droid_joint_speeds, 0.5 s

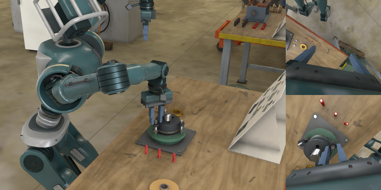R joints 126 41 -120 118 -68 74 130, 384 -158 104, 0 0 -100, -89 -46 0, 24. L joints -1 126 29 109 133 -99 33, 325 328 295, 0 0 -100, 0 100 0, 110. Torso joints 325. Base. Camera 371 -1418 822, -3 90 -44, 100 4 2

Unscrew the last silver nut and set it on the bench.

[-0.04, 0.03, 0.05, 0.00, -0.03, 0.04, -0.37, 1.00, 0.00, 0.00, 0.00, 0.00, 0.00, 0.00, 0.00, 0.00, 0.000, 0.000, 0.000, 0.000]
